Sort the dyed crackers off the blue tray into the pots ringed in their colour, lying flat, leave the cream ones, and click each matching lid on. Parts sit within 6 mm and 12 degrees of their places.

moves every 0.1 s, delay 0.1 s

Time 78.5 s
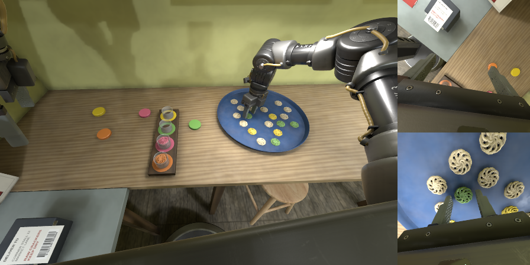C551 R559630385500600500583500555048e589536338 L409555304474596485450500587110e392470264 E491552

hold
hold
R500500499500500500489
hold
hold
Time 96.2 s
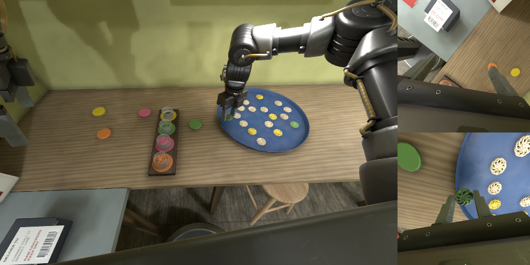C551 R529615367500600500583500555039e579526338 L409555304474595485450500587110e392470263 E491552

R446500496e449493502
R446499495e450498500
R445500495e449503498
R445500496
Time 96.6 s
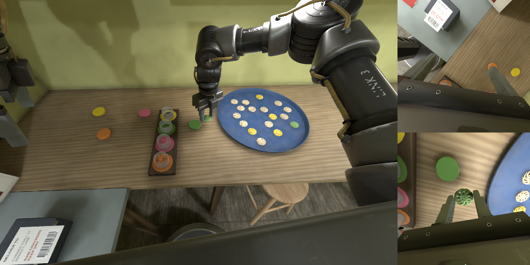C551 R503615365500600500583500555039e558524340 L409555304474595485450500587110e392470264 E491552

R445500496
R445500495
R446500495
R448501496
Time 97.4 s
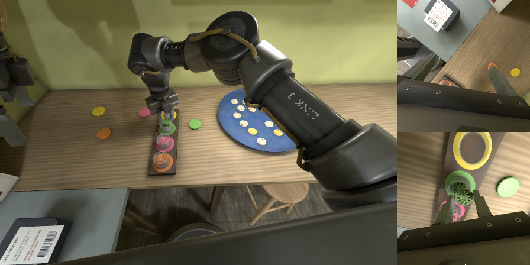C551 R463617362500600499583500555039e514531329 L409555304474596485450500587110e393470263 E491552

hold
R500501500
hold
hold
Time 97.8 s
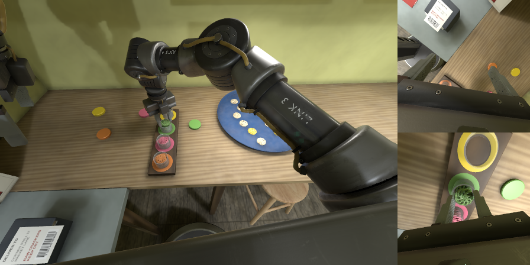C551 R461618362500600500583500555039e511533327 L409554304474595485450500587110e392470263 E491552

R500500500500500500509
hold
hold
hold
R505497499
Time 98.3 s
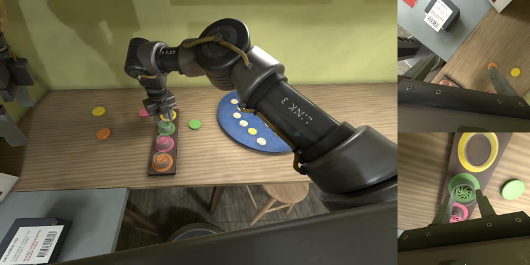C551 R461618362500600500583500555048e511533327 L409554304474596485450500587110e393470263 E491552

R513491498
R526489497
R540493494
R550498492
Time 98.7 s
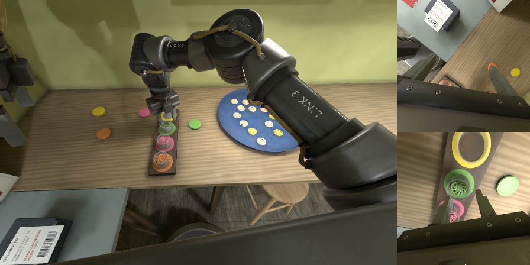C551 R467616361500600500583500555048e519530331 L409555304475596485450500587110e393470263 E491552

R555500492
R556500492
R556500491e558492509
R556499491e556493505
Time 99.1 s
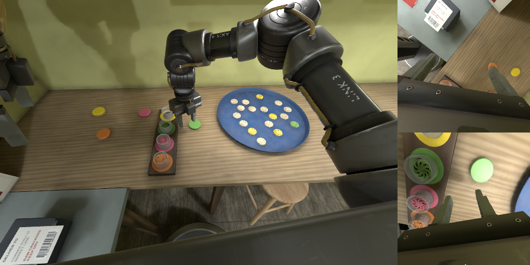C551 R488615358500600500583500555048e544526338 L409554304475596485450500587110e392470263 E491552

R556499492e554494501
R556500492
R555500491
R556500491
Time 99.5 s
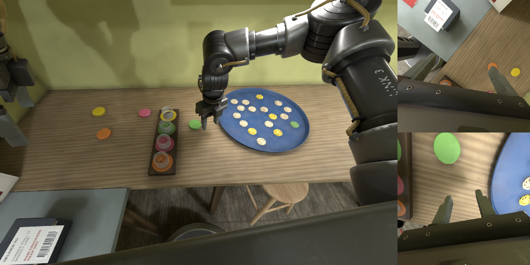C551 R512615354500600500583500555048e567524339 L409555304475596485450500587110e392470263 E491552

R556500492
R556501492
R555502492e549500483
R556505492e549501480
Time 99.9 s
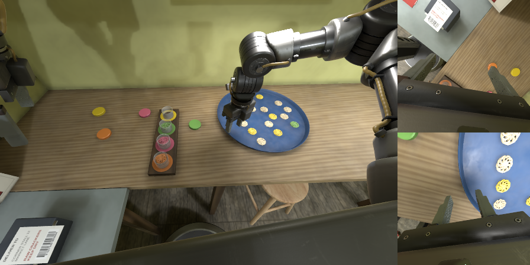C551 R536615350500600500583500555048e590524335 L409555304475596485450500587110e392470263 E491552

R555508492
R548515492
R538521494
R526523496
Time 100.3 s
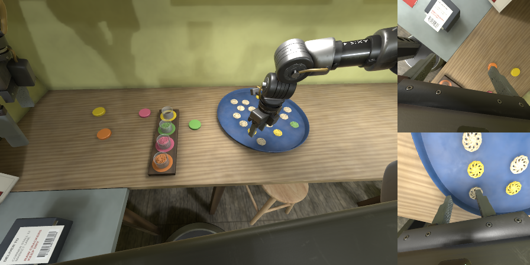C551 R558619347500600500583500555048e610527326 L409555304475596485450500587110e392470264 E491552

R513520498
R504513499
R501506500
R500501500
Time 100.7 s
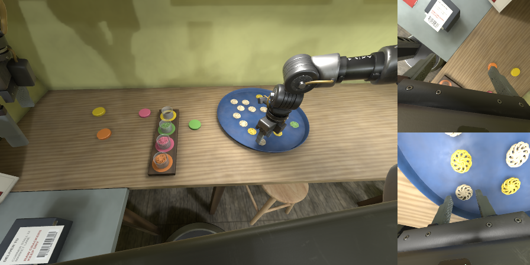C551 R565627346500600500583500555048e616533324 L409555304474596485450500587110e392470263 E491552

hold
hold
hold
R504498507
R509495515
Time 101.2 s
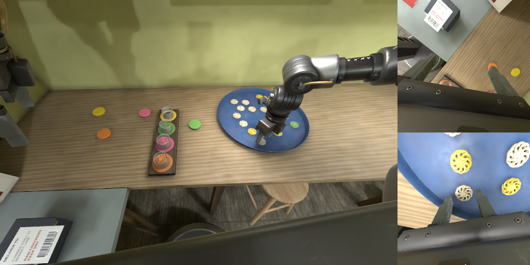C551 R565628346500600500583500555048e616533324 L409555304474595485450500587110e392470263 E491552

R515494523
R518495529
R521498534e497496501
R521500534e495498503
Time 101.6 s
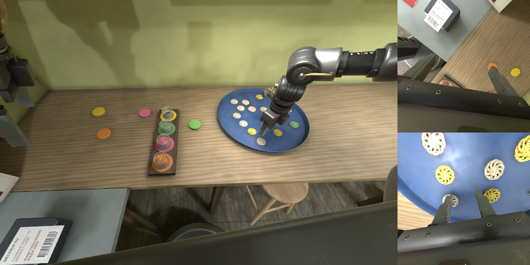C551 R572625357500600499583500555048e616532323 L409555304474595485450500587110e392470264 E491552

R519502531
R516505526
R512505519
R508503513
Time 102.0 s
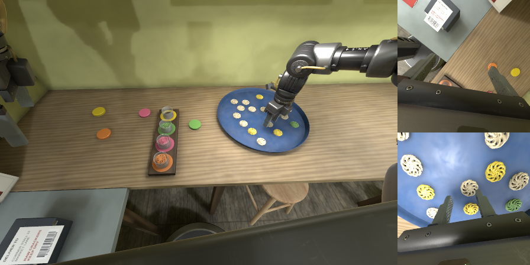C551 R580627369500600499583501555048e614533325 L409555304474595485450500587110e392470263 E491552

R504501506
hold
R500500500
R500500500501500500500
hold
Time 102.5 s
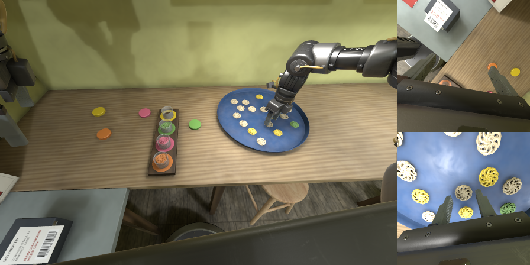C551 R581627371500600500583500555048e613533326 L409555304474596485450500587110e392470263 E491552

hold
R500490500
R503479500
R511471499
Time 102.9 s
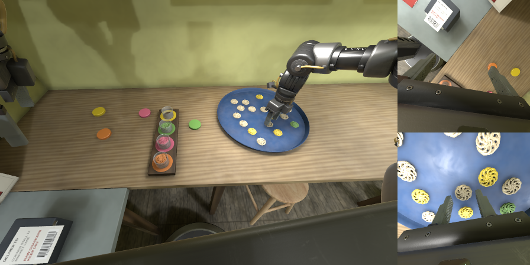C551 R581626371500600500583500555048e614533325 L409555304474595485450500587110e392470263 E491552

R522471498
R535480499
R544494499
R548506498
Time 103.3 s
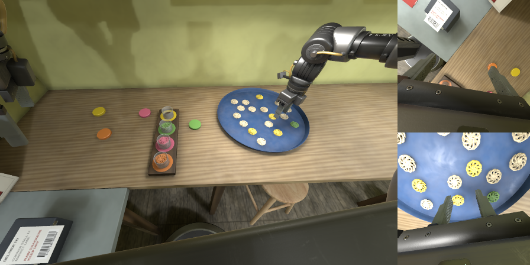C551 R590615371500600501583500555048e619528320 L409555304475596485450500587110e393470264 E491552

R546513499e515505488
R535520499
R522524499
R512523499
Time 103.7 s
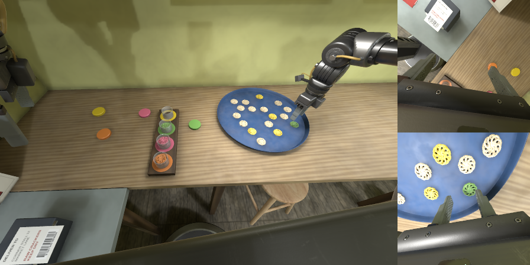C551 R608620371499600500583500555048e625530315 L409555304474595485450500587110e392470263 E491552

R506517500
R501508500
hold
hold
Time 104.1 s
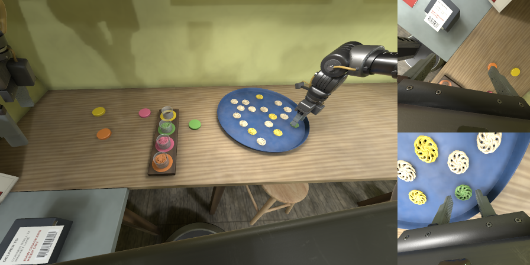C551 R611627370500600500583500555048e626534315 L409555304474595485450500587110e392470263 E491552

hold
R500505500
R500510500
R500511500e500511502
